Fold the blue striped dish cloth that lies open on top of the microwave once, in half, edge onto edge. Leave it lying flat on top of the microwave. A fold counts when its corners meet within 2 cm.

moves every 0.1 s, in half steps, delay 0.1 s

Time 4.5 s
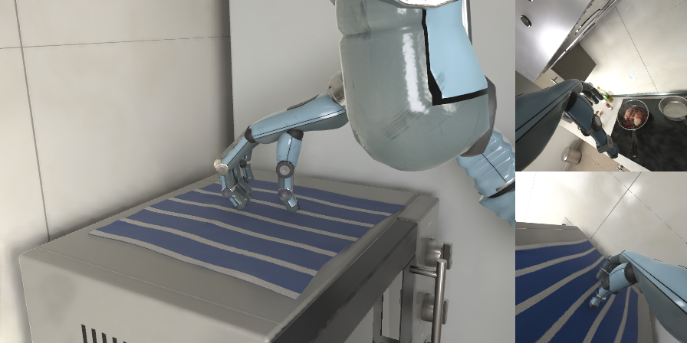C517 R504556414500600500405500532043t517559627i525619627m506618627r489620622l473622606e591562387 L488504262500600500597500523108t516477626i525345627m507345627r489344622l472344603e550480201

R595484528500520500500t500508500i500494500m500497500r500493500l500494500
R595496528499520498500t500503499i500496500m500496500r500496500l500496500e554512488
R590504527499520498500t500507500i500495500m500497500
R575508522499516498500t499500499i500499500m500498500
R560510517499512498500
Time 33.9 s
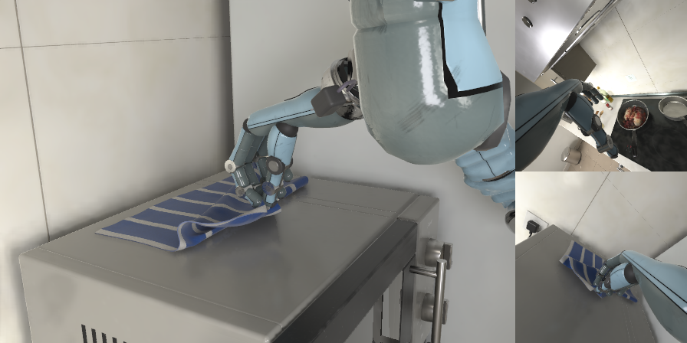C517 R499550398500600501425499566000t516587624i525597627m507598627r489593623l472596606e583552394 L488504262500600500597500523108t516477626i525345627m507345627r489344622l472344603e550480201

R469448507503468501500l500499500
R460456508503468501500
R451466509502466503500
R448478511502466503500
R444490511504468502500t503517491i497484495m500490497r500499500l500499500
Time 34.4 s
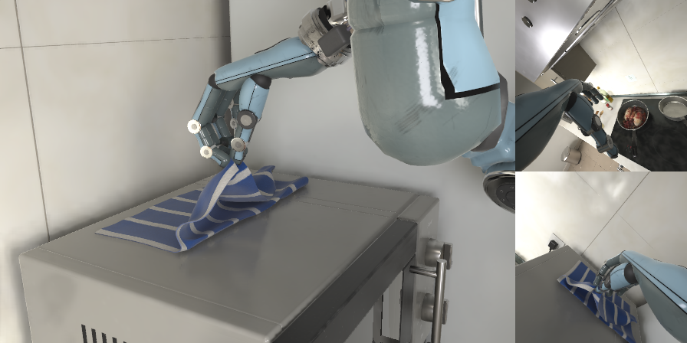C517 R487539400498600503408497539000t515587624i525597627m506597627r489593623l472595606e578545397 L488504262500600500597500523108t516477626i525345627m507345627r489344622l472344603e550480201

R442498513504468502500t503518491r500497500l500497500
R442506513501466502500
R442512513501466502500
R444518511502468503500t504519490i498483495m500489497
R445524510502468503500
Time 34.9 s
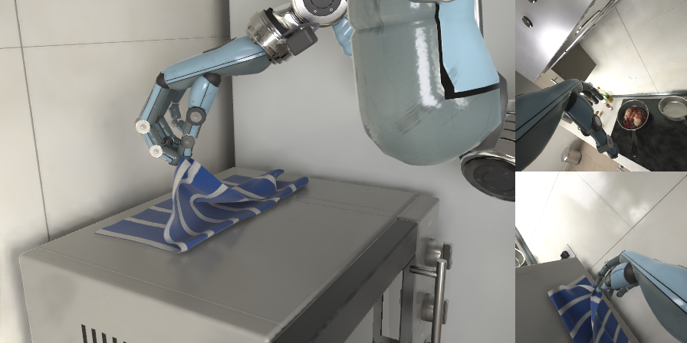C517 R471541404496600504400496507000t515587624i524596627m505597628r489590623l472593606e571540397 L488504262500600500597500523108t516477626i525345627m507345627r489344622l472344603e550480201

R450532510504468502500
R451536509504468502500
R456542509504466502500
R460546508503468501500
R471544506501472502500
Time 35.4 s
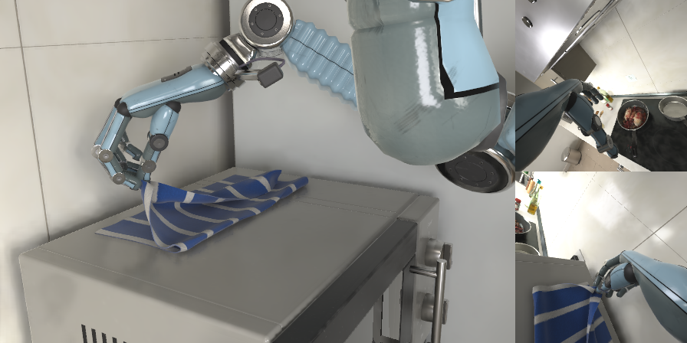C517 R458551407494600505403495475000t514586624i524595627m505596628r489590623l472593606e560536394 L488504262500600500597500523108t516477626i525345627m507345627r489344622l472344603e550480201

R482536502501478502500
R491532501503488501500
R496526500503496501500
R499516498500498500500
hold
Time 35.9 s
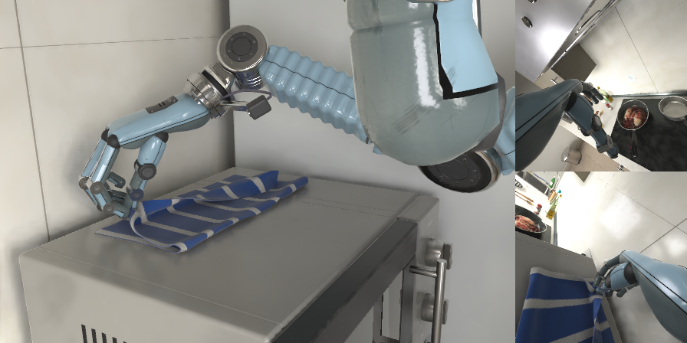C517 R455558407493600505407495464000t514587624i524595627m505596628r489590623l472593606e556535391 L488504262500600500597500523108t516477626i525345627m507345627r489344622l472344603e550480201

hold
hold
hold
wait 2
R502496499t504518490i498485495m501490496r500501500l500501500
R502494499t503507497i499495498m501498498r499508501l500508501
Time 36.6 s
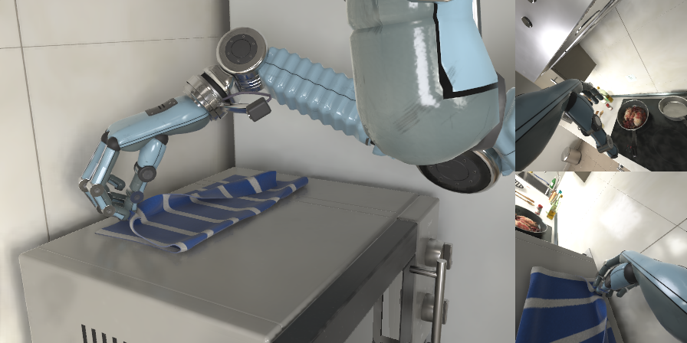C517 R455558407493600505407495465000t514587624i524595627m505596628r489590623l472593606e556535391 L488504262500600500597500523108t516477626i525345627m507345627r489344622l472344603e550480201

R500494500t502491502i500510500m501510499r500512501l499517501
R500494500t501482503i500518501m500515500r500517500l500519500
R502494499t502478503i500518500m500516500l501515499
R502492499t500486501i500511500m500509500r500512499l501509499
R502486499t500493500i499503499
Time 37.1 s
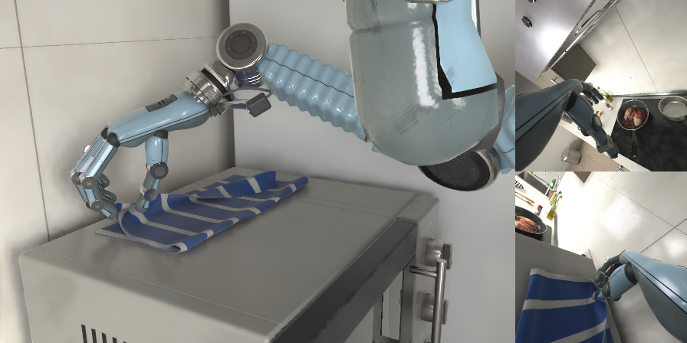C517 R455557407493600505407495464030t517567627i525614628m507613628r489610623l472615606e556535392 L488504262500600500597500523108t516477626i525345627m507345627r489344622l472344603e550480201

R501478502t499498501
R504468507i500499500
R507464512t500501499
R509474515t501502497
R508488514
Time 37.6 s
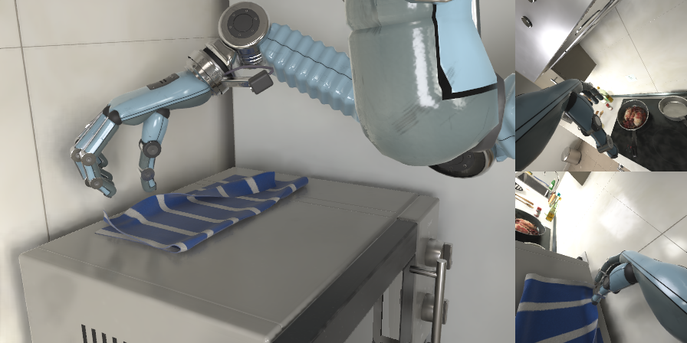C517 R456550410493600505407495464033t516564627i525613627m507614627r489614622l472617606e555530393 L488504262500600500597500523108t516477626i525345627m507345627r489344622l472344603e550480201

R507496507
hold
hold
hold
Re493508493
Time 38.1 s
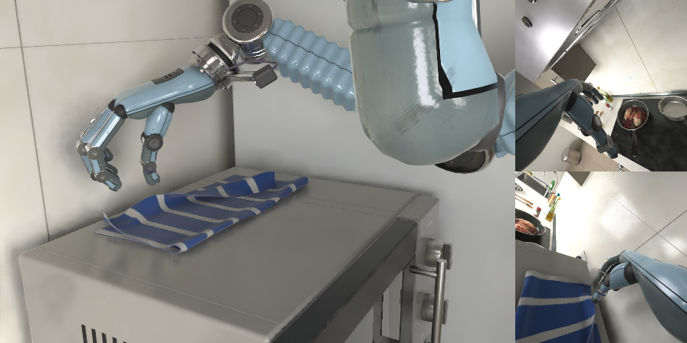C517 R457549411493600505407495464031t517566626i525613627m507614627r489614622l472617606e556530394 L488504262500600500597500523108t516477626i525345627m507345627r489344622l472344603e550480201

R500498500e480516479
Re472520470
Re467518466
Re466516464
Re470510467
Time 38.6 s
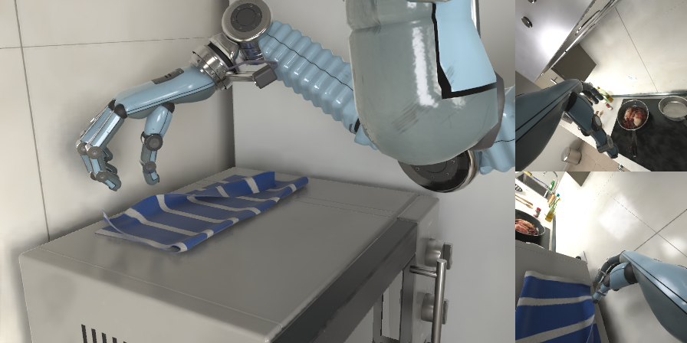C517 R457549411492600504407494464031t517566626i525613627m507614627r489614622l472617606e548535386 L488504262500600500597500523108t516477626i525345627m507345627r489344622l472344603e550480201

R502500499
hold
hold
hold
hold
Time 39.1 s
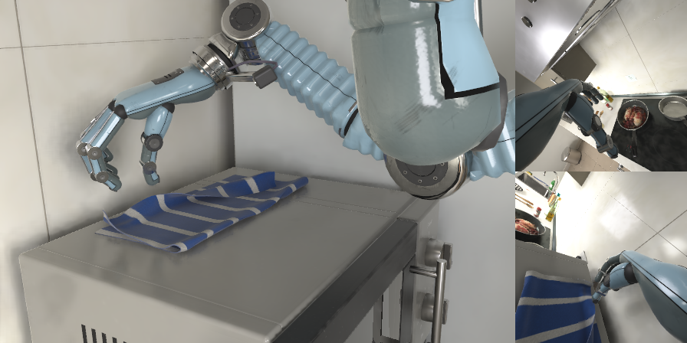C517 R457549411493600505407495464031t517566626i525613627m507614627r489614622l472617606e546535384 L488504262500600500597500523108t516477626i525345627m507345627r489344622l472344603e550480201

R512490509500510500500
R528484518499520498500
R542484526497526499500
R550484535497532499500
R555486539496536498500e528530504
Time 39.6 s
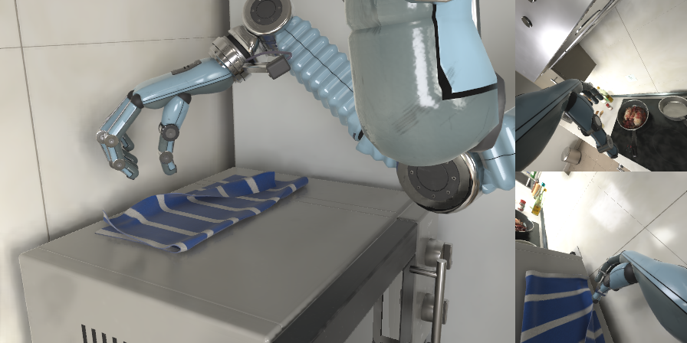C517 R463546415494600504402495480031t517566626i525613627m507614627r489614622l472617606e550540385 L488504262500600500597500523108t516477626i525345627m507345627r489344622l472344603e550480201

R555490539496536498500
R554494537498534497500
R554494537498534497500
R555496539496536498500
R555498539496536498500
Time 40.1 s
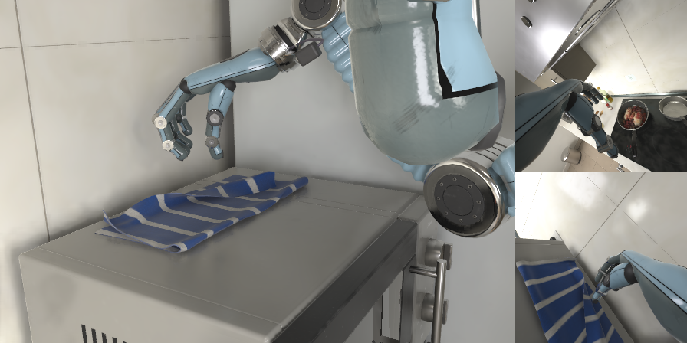C517 R479544426497600503401496515031t517566626i525613627m507614627r489614622l472617606e559547386 L488504262500600500597500523108t516477626i525345627m507345627r489344622l472344603e550480201

R555500539498534497500
R555502539498534497500
R555502539498534497500
R554502537498532497500
R550504535499522498500
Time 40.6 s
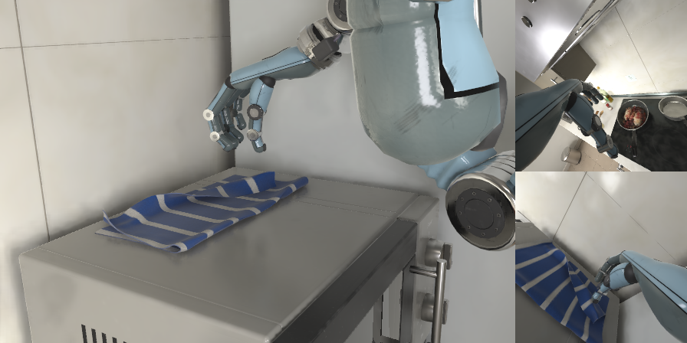C517 R494544437499600501411499546031t517566626i525613627m507614627r489614622l472617606e566552387 L488504262500600500597500523108t516477626i525345627m507345627r489344622l472344603e550480201

R546504533499510498500
R537504526
R529504520
R515500509
hold
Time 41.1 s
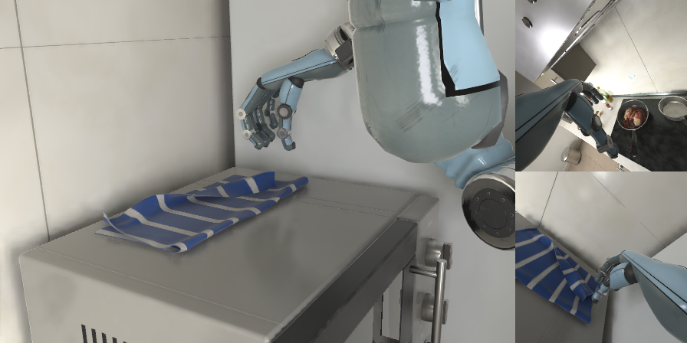C517 R504546445500600500415500553031t517566626i525613627m507614627r489614622l472617606e572553389 L488504262500600500597500523108t516477626i525345627m507345627r489344622l472344603e550480201

hold
hold
R494502501504502507500t499494501i500505500m500505500r500505500l500505500
R487508501511506514500t499485501i500514500m500514500r500514500l500514500
R482516502515508521500e502546458
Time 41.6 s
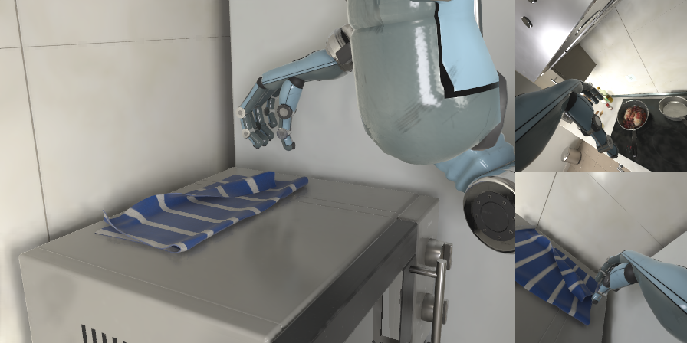C517 R503546445497600503416496554037t516563627i525616627m507617627r489617622l472620606e572554388 L488504262500600500597500523108t516477626i525345627m507345627r489344622l472344603e550480201

R482522502519508526500m500508500
R486528500520510528500
R493532500518510524500
R497532499511506517500
R497528499505502508500
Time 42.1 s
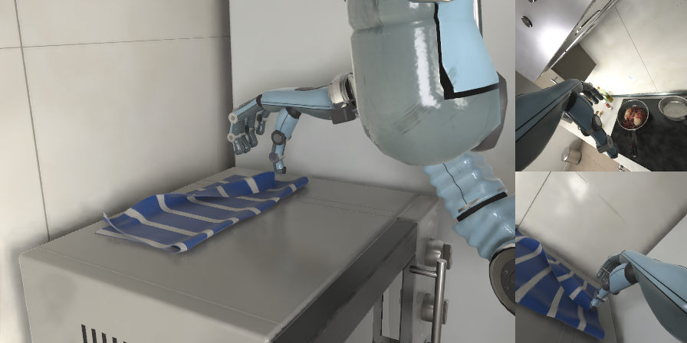C517 R498554446474595520425468558059t516552628i525627627m507627628r489628622l472631606e575569372 L488504262500600500597500523108t516477626i525345627m507345627r489344622l472344603e550480201

R493520504
R489510512
R485504514
R483500515
R481500519
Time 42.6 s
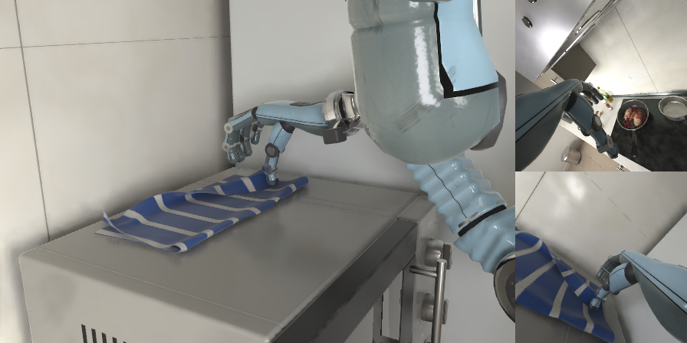C517 R495557450473594521426466558059t516552628i525627627m507627628r489628622l472631606e574569373 L488504262500600500597500523108t516477626i525345627m507345627r489344622l472344603e550480201

R479500520
R481498519
R483496518
R490496511
hold
